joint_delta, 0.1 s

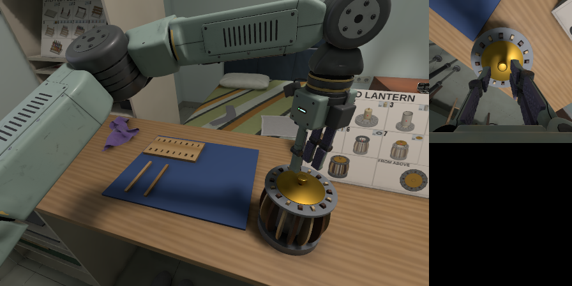R joints 8 115 86 81 66 97 -125, 566 -435 1005, 0 0 -100, 55 -83 0, 34. Torso joints 618. Base. Camera 232 -313 1265, 81 16 -57, 17 -98 -2

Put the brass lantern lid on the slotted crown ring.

R473529471491474533518500 B500500500
